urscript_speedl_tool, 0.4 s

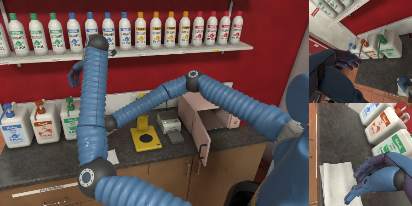R -299 861 947, 1 100 1, -88 0 48, 40, tips 14 14 144, 23 69 142, 6 69 142, -10 70 137. L -291 444 900, 0 100 0, 87 0 -49, 116, tips 15 27 139, 23 -111 142, 6 -111 142, -10 -112 137. Camera 1821, 1 50 87, 100 -3 0

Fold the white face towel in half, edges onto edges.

speedl(in_tool([-0.065, -0.024, -0.008, -0.01, 0.00, -0.73]), a=5) # right
rq_move(165) # right
set_thumb([0.000, 0.000, 0.000]) # right
set_index([0.000, 0.000, 0.000]) # right
set_middle([0.000, 0.000, 0.000]) # right
set_ring([0.000, 0.000, 0.000]) # right
speedl(in_tool([0.000, 0.000, 0.000, 0.00, 0.00, 0.00]), a=5) # left
rq_move(0) # left
set_thumb([0.000, 0.000, 0.000]) # left
set_index([0.000, 0.000, 0.000]) # left
set_middle([0.000, 0.000, 0.000]) # left
set_ring([0.000, 0.000, 0.000]) # left
